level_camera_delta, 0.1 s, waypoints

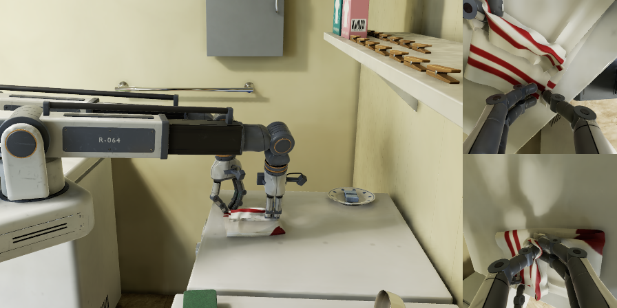R 105 543 1267, -4 94 33, 4 33 -94, 0, tips 0 -8 146, 12 5 146, -12 4 147. L -11 552 1331, 5 100 3, -86 6 -51, 8, tips 0 13 146, 12 -12 147, -12 -12 146. Camera 575, 0 28 96, 100 1 0

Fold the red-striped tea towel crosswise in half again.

R500501500499500500500t500508497i500493498m500494497 L500500500500500500504t500502500i500497501m500498501
